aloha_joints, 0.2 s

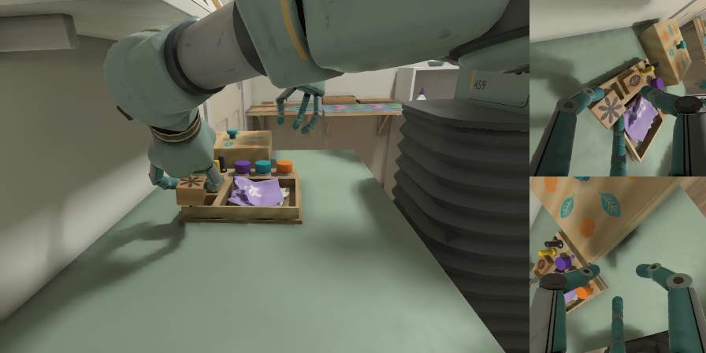R joints 108 57 -105 131 -126 84 33, 457 -221 119, 36 13 -93, -87 -31 -38, 60, tips 0 -38 147, 33 19 146, -33 19 146. L joints 91 40 -101 77 -63 54 -80, 628 120 97, 20 -70 -68, 2 -69 72, 56, tips 0 45 146, 29 -15 151, -27 -13 151. Torso joints 261. Base. Camera 455 566 261, 10 -93 -35, -99 -10 -3
[1.595, 0.691, -1.769, 1.342, -1.099, 0.942, -1.393, 0.39, 0.000, 0.045, 0.146, 0.029, -0.015, 0.151, -0.027, -0.013, 0.151, 1.877, 0.992, -1.832, 2.285, -2.195, 1.461, 0.577, 0.42, 0.000, -0.038, 0.147, 0.033, 0.019, 0.146, -0.033, 0.019, 0.146, 0.261, 0.000, 0.000, 0.000]

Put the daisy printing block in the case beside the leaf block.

[1.530, 0.655, -1.690, 1.338, -1.064, 0.932, -1.546, 0.29, 0.000, 0.046, 0.147, 0.020, -0.013, 0.149, -0.018, -0.012, 0.149, 1.877, 0.992, -1.832, 2.285, -2.195, 1.461, 0.577, 0.42, 0.000, -0.038, 0.147, 0.033, 0.019, 0.146, -0.033, 0.019, 0.146, 0.261, 0.000, 0.000, 0.000]
